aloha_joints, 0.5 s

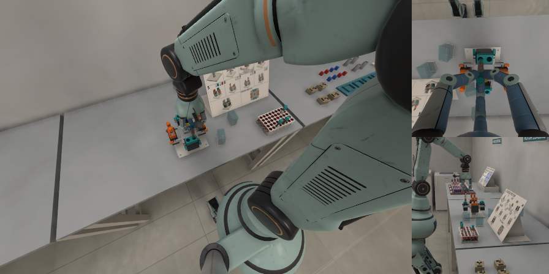R joints -17 -3 122 -2 55 -39, 327 103 232, -1 1 -100, 53 85 0, 10, tips 0 -12 146, 11 7 146, -12 7 146. Torso joints 291. Base. Camera 32 182 665, 45 -21 -87, -42 -91 0
[-0.304, -0.058, 2.124, -0.033, 0.966, -0.688, 0.07, 0.000, -0.012, 0.146, 0.011, 0.007, 0.146, -0.012, 0.007, 0.146, 0.291, 0.000, 0.000, 0.000]

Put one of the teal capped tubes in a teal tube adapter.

[-0.301, -0.049, 2.139, -0.033, 0.941, -0.690, 0.00, 0.000, 0.000, 0.140, -0.003, -0.001, 0.138, 0.002, -0.001, 0.137, 0.291, 0.000, 0.000, 0.000]
